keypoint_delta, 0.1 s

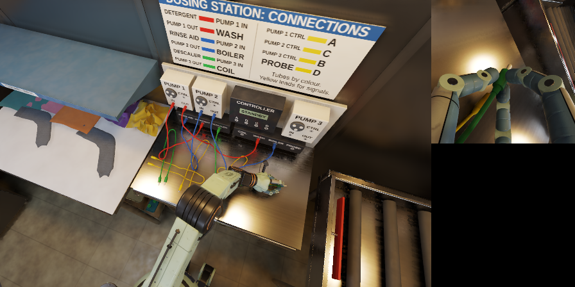R 285 955 293, 88 47 -2, 17 -35 -92, 11, tips 0 -15 146, 10 6 145, -12 7 146. Base. Camera 1909, -2 88 48, 100 2 0

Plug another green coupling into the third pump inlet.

R495505502495509465490513487t500506498i495497498m509495496
